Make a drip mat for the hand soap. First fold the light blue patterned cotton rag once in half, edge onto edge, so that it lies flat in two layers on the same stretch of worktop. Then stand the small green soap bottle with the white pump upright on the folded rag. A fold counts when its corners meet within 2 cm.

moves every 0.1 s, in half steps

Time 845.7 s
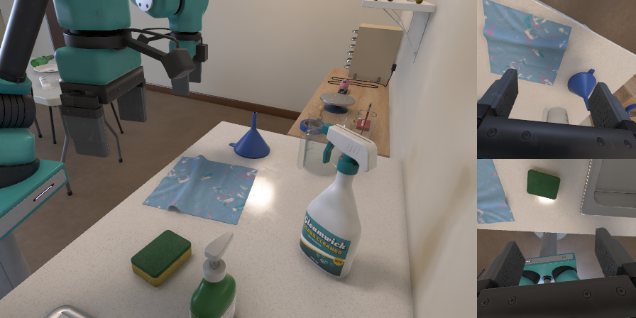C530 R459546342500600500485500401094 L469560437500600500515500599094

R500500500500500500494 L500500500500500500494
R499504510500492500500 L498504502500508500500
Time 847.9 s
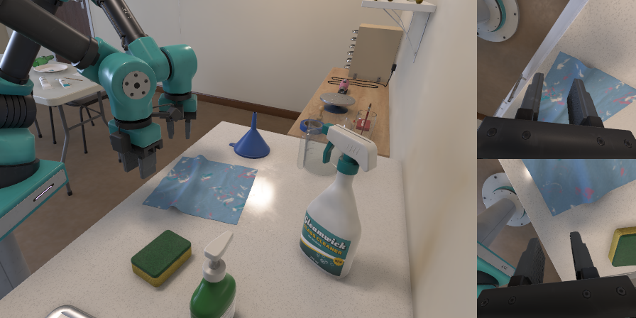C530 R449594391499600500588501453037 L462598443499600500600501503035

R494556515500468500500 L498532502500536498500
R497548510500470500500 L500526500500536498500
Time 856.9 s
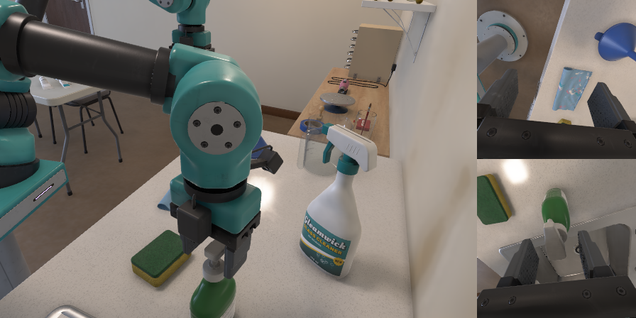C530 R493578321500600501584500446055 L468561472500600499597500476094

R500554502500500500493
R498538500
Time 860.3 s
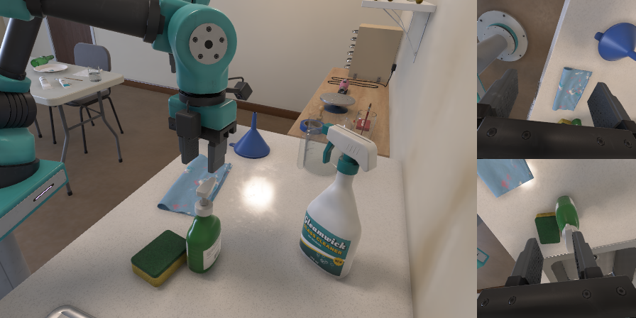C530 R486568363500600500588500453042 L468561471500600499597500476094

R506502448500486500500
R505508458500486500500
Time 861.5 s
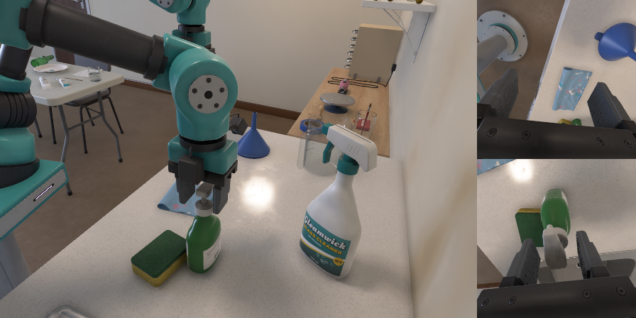C530 R487581353500600500593500464051 L468561471500600499597500476094

R500538500500500500494
R500520500
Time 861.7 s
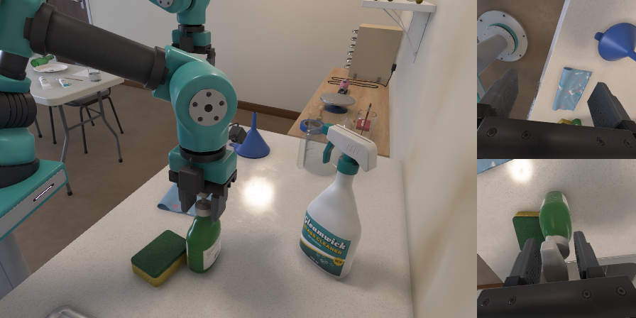C530 R487586353500600500593500464045 L468561471500600499597500476094

hold
hold
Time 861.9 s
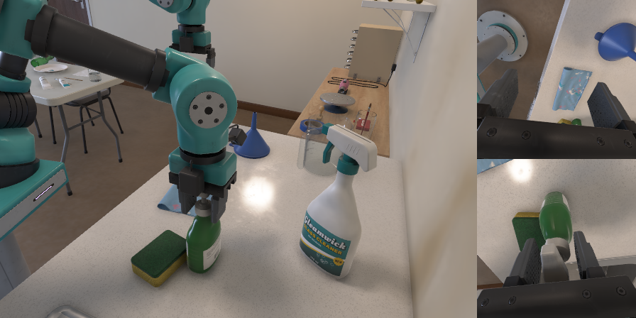C530 R487586353500600500593500464045 L468561471500600499597500476094

R500500498500500500493
hold
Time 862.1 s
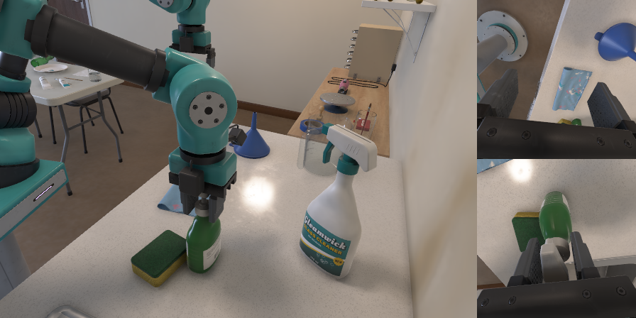C530 R487586353500600500593500464038 L468561471500600499597500476094

R500500500500500500493
hold
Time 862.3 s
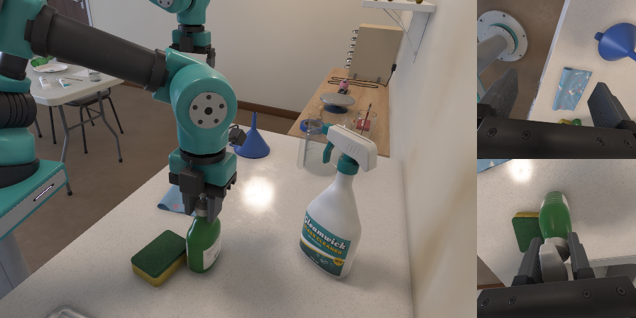C530 R487586353500600500593500464031 L468561471500600499597500476094

R500500500500500500493
hold
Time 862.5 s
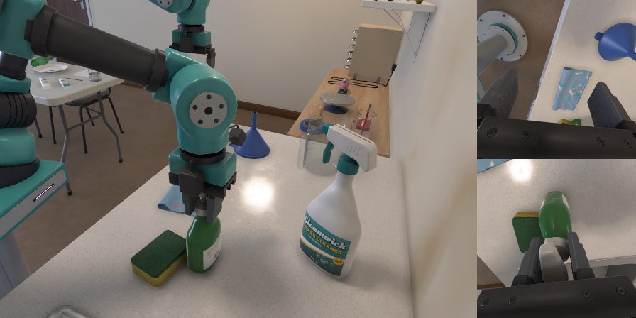C530 R487586353500600500593500464031 L468561471500600499597500476094

hold
hold
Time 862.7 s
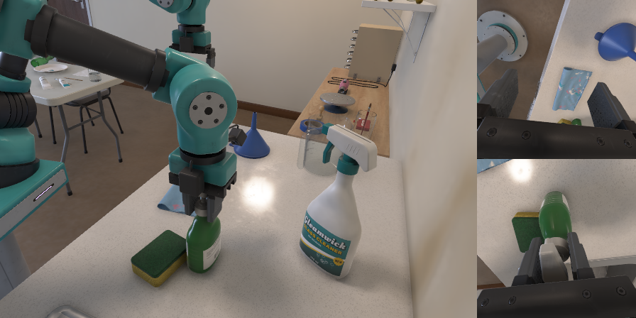C530 R487586353500600500593500464031 L468561471500600499597500476094

R501474506
R500450518
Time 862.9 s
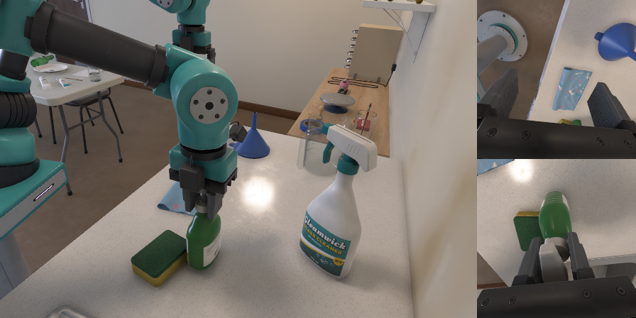C530 R487583354500600500593500464030 L468561471500600499597500476094

R497438548
R493444578
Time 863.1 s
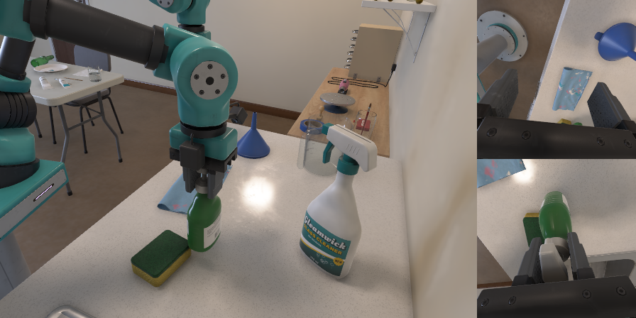C530 R487578358500600500593500464030 L468561471500600499597500476094

R489458597
R487476603
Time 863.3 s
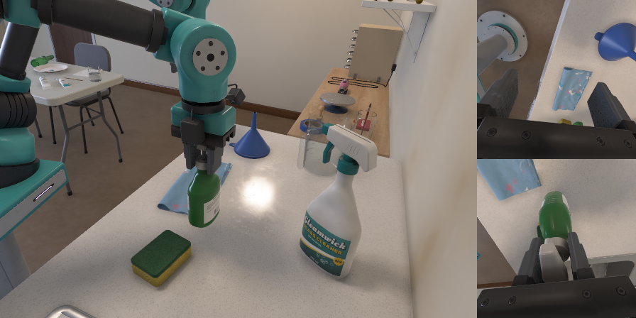C530 R485573371500600500593500464030 L468561471500600499597500476094

R482488607
R482494609
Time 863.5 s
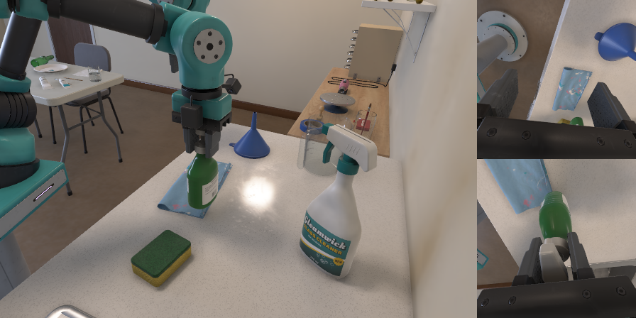C530 R483572383500600500593500464030 L468561471500600499597500476094

R482500607
R482506605
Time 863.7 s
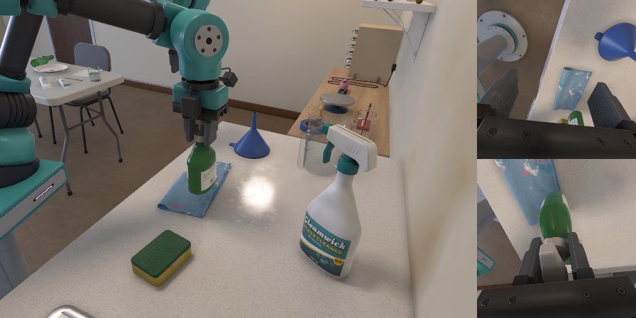C530 R481572395500600500593500464030 L468561471500600499597500476094

R483514597
R487520585
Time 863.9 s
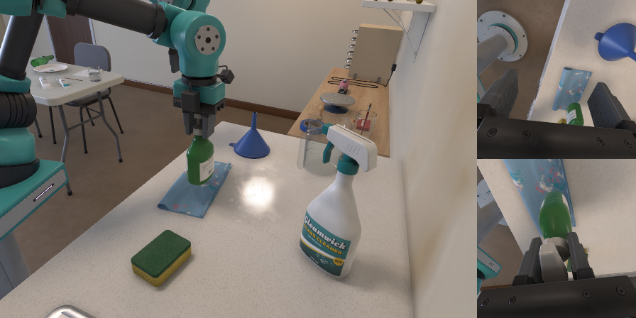C530 R480574405500600500593500464030 L468561472500600499597500476094

R489520563
R493518544
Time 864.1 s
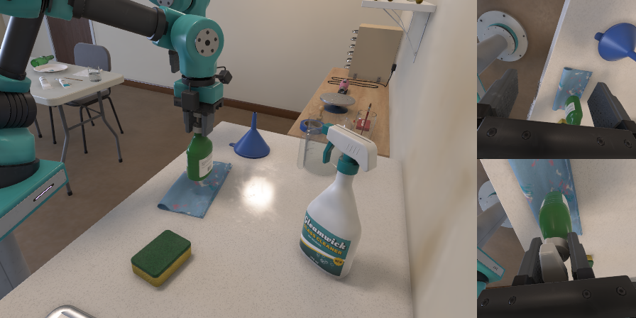C530 R478577411500600500593500464030 L468561472500600499597500476094

R496508522
hold
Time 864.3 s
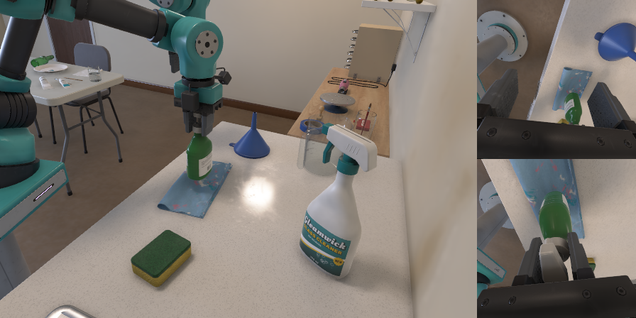C530 R478577413500600500593500464030 L468561471500600499597500476094

R500498500
hold
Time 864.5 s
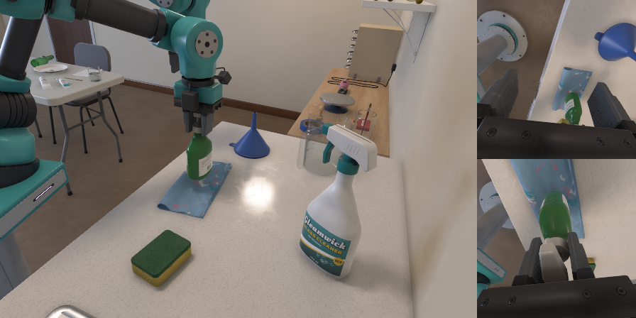C530 R478577413500600500593500464030 L468561471500600499597500476094

R500502498
R500518498
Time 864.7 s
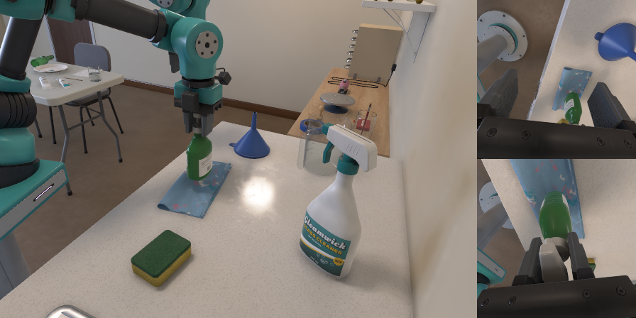C530 R478578413500600500593500464030 L468561472500600499597500476094

R500534498
R500536500
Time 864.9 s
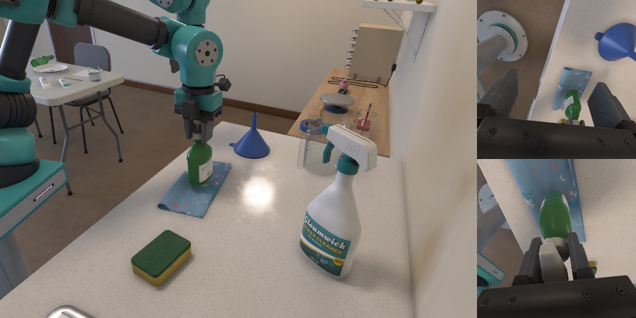C530 R478582413500600500593500464030 L468561471500600499597500476094

R500528500
R500516500
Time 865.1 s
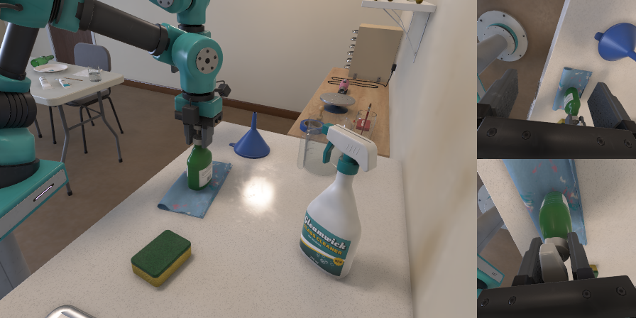C530 R478585413500600500593500464030 L468561472500600499597500476094

R500508500
R500504500
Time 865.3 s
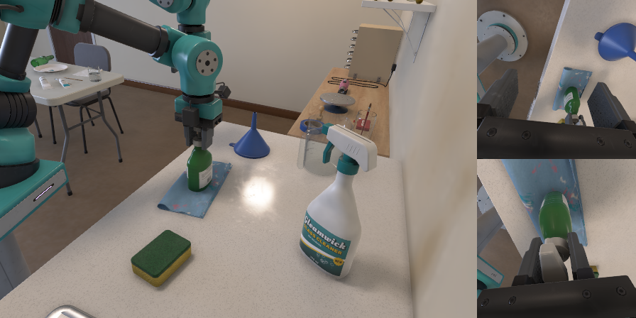C530 R478586413500600500593500464030 L468561471500600499597500476094

hold
hold
